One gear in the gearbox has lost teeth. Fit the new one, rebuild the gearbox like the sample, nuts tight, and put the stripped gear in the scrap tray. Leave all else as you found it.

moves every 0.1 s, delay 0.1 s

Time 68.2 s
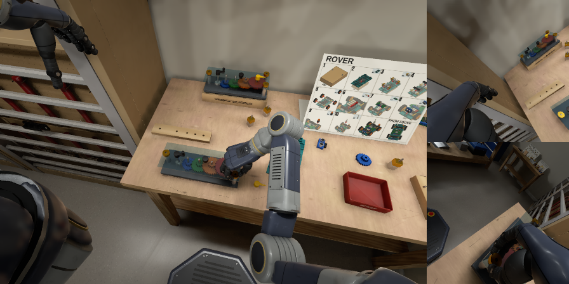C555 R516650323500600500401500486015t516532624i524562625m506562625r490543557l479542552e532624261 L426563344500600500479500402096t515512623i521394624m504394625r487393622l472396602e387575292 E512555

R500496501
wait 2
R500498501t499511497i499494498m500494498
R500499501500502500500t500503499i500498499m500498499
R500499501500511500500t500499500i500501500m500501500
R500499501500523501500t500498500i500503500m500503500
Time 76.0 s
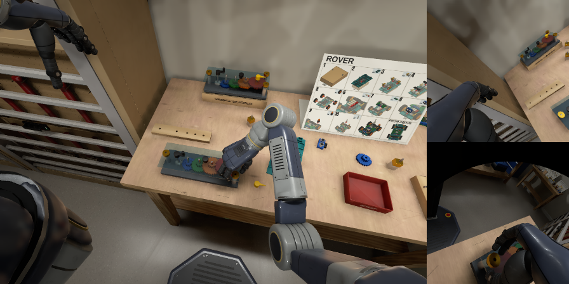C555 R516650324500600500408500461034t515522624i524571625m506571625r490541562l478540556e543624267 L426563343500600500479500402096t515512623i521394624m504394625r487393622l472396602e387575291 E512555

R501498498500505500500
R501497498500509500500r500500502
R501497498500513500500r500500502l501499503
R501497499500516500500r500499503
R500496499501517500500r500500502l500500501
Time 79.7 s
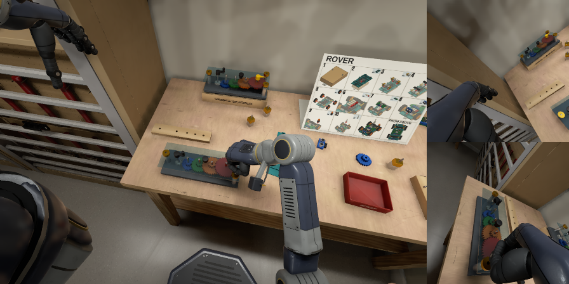C555 R516643324500600500420500560000t526549583i517551625m506544580r490540570l476539566e546631246 L426563344500600500479500402096t515512623i521394624m504394625r487393622l472396602e387575291 E512555

Rt497497498i500498500l501500496
R500501499m500500497r500500499l501501496
R499504500
R498506500
R498507500
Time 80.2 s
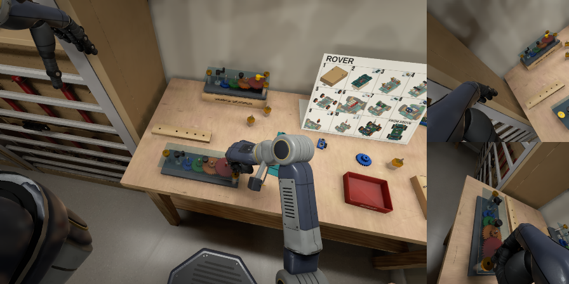C555 R516644324500600500420500560000t521545580i517548625m506544574r490540566l478539560e546631245 L426563344500600500479500402096t515512623i521394624m504394625r487393622l472396602e387575291 E512555

R499507500
R500505499
R501503499
R501502499
R501503499500501500500i500499500
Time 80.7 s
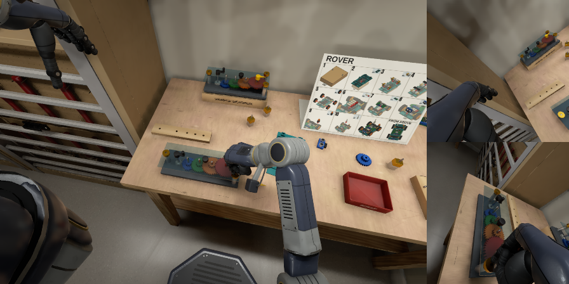C555 R515647324500600500420500560000t521545580i517548624m506544574r490540566l478539559e546631244 L426563344500600500479500402096t515512623i521394624m504394625r487393622l472396602e387575291 E512555

R501504499
Ri500501500
hold
R502503498
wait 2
R501502496i499503501
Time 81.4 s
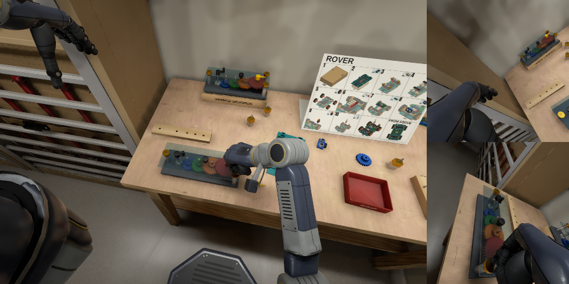C555 R515647325500600500420499560000t521544580i518545624m506544574r490540566l478539559e546631244 L426563344500600500479500402096t515512623i521394624m504394625r487393622l472396602e387575292 E512555

R501502495
R502502494i499503501
R503502493i499504501
R505502493
R506503495
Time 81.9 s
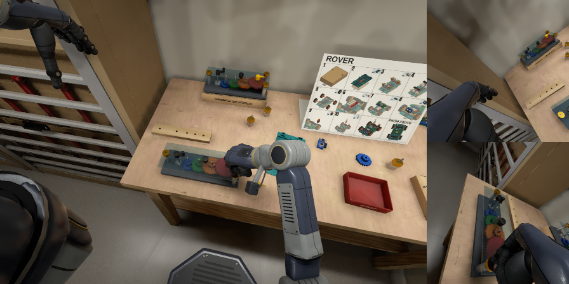C555 R516647323500600501420499560000t521544580i517549625m506544574r490540566l478539559e547632242 L426563344500600500479500402096t515512623i521394624m504394625r487393622l472396602e387575291 E512555

R507503498
R508502499i500501500
R507502501
R506502504
R504502505
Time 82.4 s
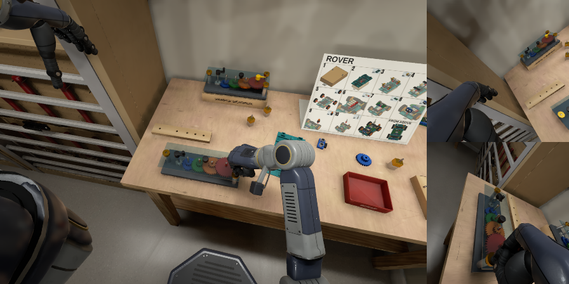C555 R518647324500600500420500560000t521544580i518547624m506544574r490540566l478539559e547632243 L426563344500600500479500402096t515512623i521394624m504394625r487393622l472396602e387575292 E512555

R502501505i499502501
R501501504i499502501
R499501504i499504501
R498501504i499506502
R496501503i499506502
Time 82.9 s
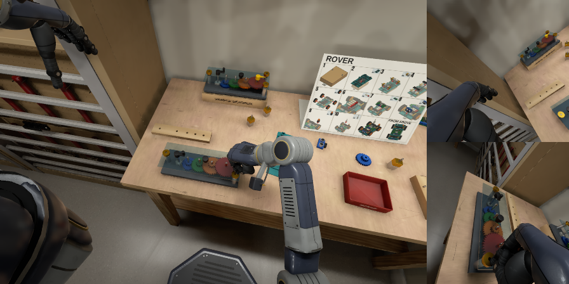C555 R517647326500600500420500560000t521544580i518545623m506544574r490540566l478539559e546631246 L426563344500600500479500402096t515512623i521394624m504394625r487393622l472396602e387575292 E512555

R495501500i499506502
R495501497i498508503
R495501495
R496502494i498509503
R497502495
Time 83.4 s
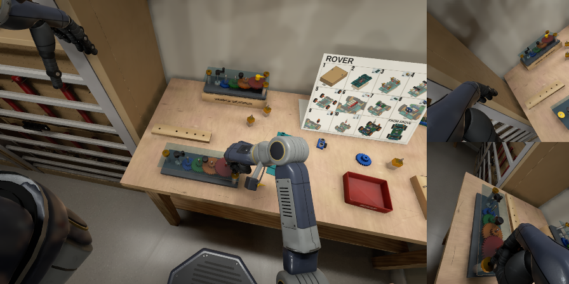C555 R515647325500600500420500561000t521544580i518545624m506544574r490540566l478539559e546631245 L426563344500600500479500402096t515512623i521394624m504394625r487393622l472396602e386575292 E512555

Ri498509503
Ri499508502
hold
R499502497500500500500i498509503
R500498497500506500500i498510503
R502495496500513500500
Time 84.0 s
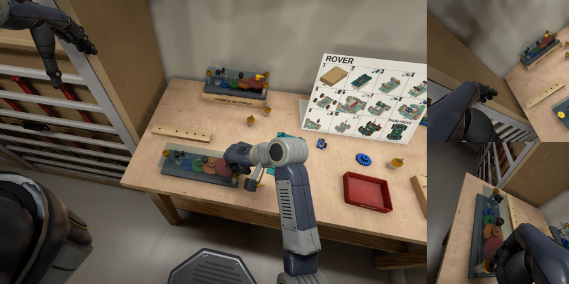C555 R515647325500600501421500562000t521544580i517548624m506544574r490540566l478539559e546631244 L426563344500600500479500402096t515512623i521394624m504394625r487393622l472396602e386575291 E512555

R504492497500516500500i499503501
R505491497500516500500i501494498
R503494497500511500500i501493498
hold
Ri500497499
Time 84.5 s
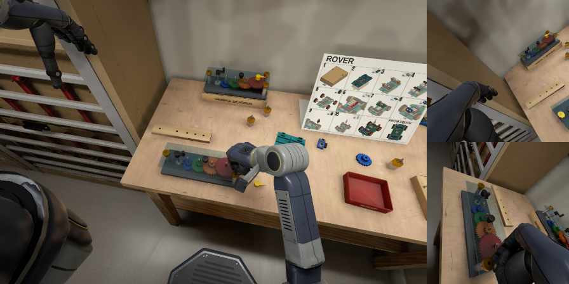C555 R516644324500600500439500579000t521544580i517550625m506544574r490540566l478539559e548632240 L426563344500600500479500402096t515512623i521394624m504394625r487393622l472396602e387575292 E512555

Ri500499500
hold
Rt500500507i499507502m500500503
Rt498493527i500525504m499504520
Rt496470542i502543503m499521540
Rt495452535i505543500m500553545l501500500
